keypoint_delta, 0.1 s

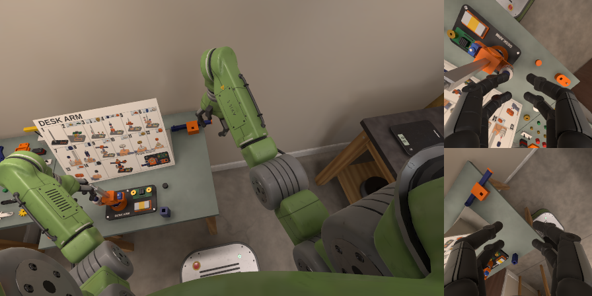R -23 611 435, -7 100 0, 86 6 -51, 49, tips 19 -33 146, 18 32 147, -18 33 147, -18 -34 147. L -473 720 205, 0 100 1, -67 1 -75, 28, tips 18 21 146, 18 -23 147, -18 -18 145, -18 19 146. Base. Camera 862, 0 87 49, 100 0 0

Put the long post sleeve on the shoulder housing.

R466528461495501479511497490i500501500m500500499r500500500 L481499448494501515491500505t500500500i500501500m500497501r500502500 B500500500
